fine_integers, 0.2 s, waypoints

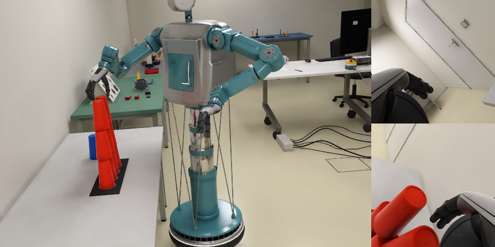R 539 -129 412, 0 0 -100, 100 6 0, 72, tips 15 3 124, 21 90 125, 4 91 125. L 401 435 293, 45 21 -87, -78 -37 -50, 96, tips 15 12 123, 21 -106 124, 4 -106 125. Base. Camera 1474 1516 826, -64 -71 -30, -72 69 -7
53898,-12890,41188,-21544,-22806,-27,7208,1530,327,12409,2135,9020,12517,361,9050,12508,40061,43471,29271,-22537,14364,-3852,9600,1515,1197,12310,2121,-10565,12425,409,-10618,12530,0,0,0

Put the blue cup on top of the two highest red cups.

53528,-14491,44547,-21742,-22720,23,7226,1552,339,12410,2130,9041,12515,366,9071,12510,40059,43471,29273,-22537,14365,-3852,9600,1515,1194,12311,2121,-10562,12426,409,-10615,12531,4,5,0
